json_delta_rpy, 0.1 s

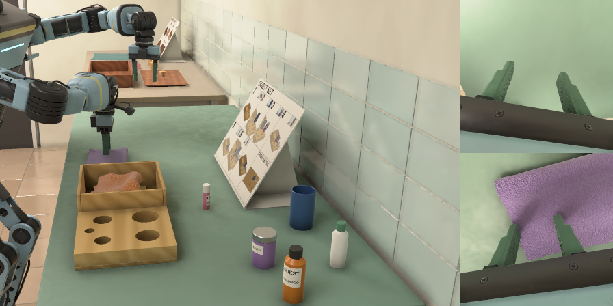R 445 -8 826, 0 0 -100, 19 -98 0, 48. L 518 298 1004, -1 1 -100, 100 0 -1, 61. Base. Camera 905 -1647 1391, -3 94 -33, 100 4 2

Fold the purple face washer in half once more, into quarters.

{"right": {"position": {"x": 0.0, "y": 0.1, "z": -1.9}}}
